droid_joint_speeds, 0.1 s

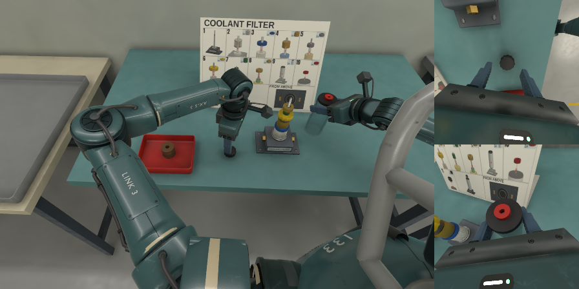R joints 74 42 -77 103 -133 46 39, 601 -87 961, 71 43 -56, 53 -85 1, 56. L joints 99 43 -101 100 -84 84 -51, 472 193 922, 0 0 -100, -96 29 0, 61. Torso joints 348. Base. Camera 34 207 1483, 60 4 -80, 6 -100 0

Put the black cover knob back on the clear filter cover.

[0.00, 0.00, 0.00, 0.00, 0.00, 0.00, 0.00, 0.57, -0.02, 0.02, -0.02, 0.02, -0.03, -0.02, 0.12, 0.44, 0.000, 0.000, 0.000, 0.00]
